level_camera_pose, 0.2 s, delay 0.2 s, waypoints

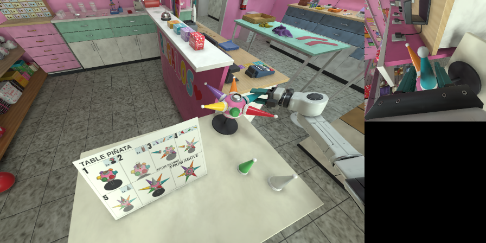R 379 423 508, -66 35 66, 37 92 -13, 47. Base. Head -20 52. Camera 1400, 0 79 62, 100 0 0
R595606377434535566537592487047 B500500500 E500500

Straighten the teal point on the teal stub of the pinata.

R595606377434535566537592487040 E503495
